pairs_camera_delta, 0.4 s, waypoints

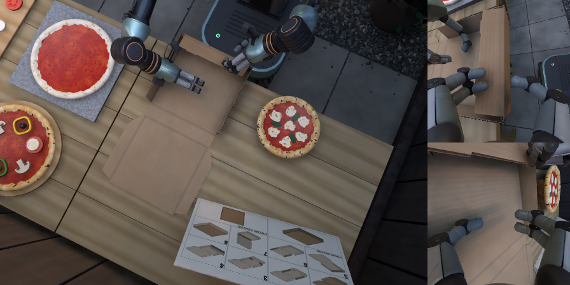R -59 -173 1092, 68 26 69, 59 35 -72, 49, tips 0 -33 131, 12 33 132, -12 33 131. L 50 -254 1086, -67 6 74, 45 -76 47, 37, tips 0 28 129, 12 -27 131, -12 -24 129. Base. Camera 1086, 0 -16 -99

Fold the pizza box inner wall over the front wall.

R: position x=+1 y=-8 z=-11 rotation rx=-0.3 ry=+0.6 rz=+0.6 grip=+9 thumb thumb_x=+0 thumb_y=-8 thumb_z=+2 index index_x=+0 index_y=+0 index_z=+0 middle middle_x=+0 middle_y=+0 middle_z=+0 | L: position x=-3 y=+6 z=+6 rotation rx=+0.6 ry=+0.2 rz=+0.1 grip=+10 thumb thumb_x=+0 thumb_y=+0 thumb_z=+0 index index_x=+0 index_y=+0 index_z=+0 middle middle_x=+0 middle_y=-20 middle_z=+7 | base forward=+0 left=+0 turn_left=+0.0
